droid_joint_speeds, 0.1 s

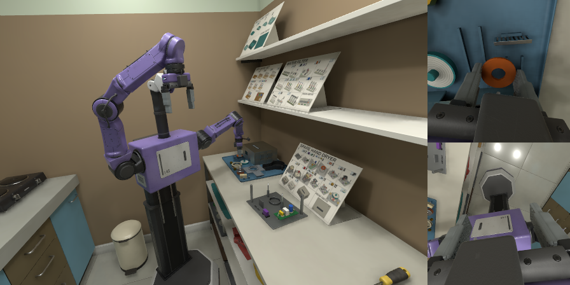R joints 169 8 52 60 59 -164 118, 351 -74 598, 0 0 -100, 0 -100 0, 94. L joints 150 66 -101 73 68 -66 113, -56 761 43, 0 0 -100, -70 71 0, 52. Torso joints 785. Base. Camera 975 -497 682, -70 65 -30, 70 71 -8

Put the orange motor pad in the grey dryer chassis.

[0.00, 0.00, 0.00, 0.00, 0.00, 0.00, 0.00, 0.00, 0.00, 0.00, 0.00, 0.00, 0.00, 0.00, 0.00, 0.56, 0.000, 0.000, 0.000, 0.00]
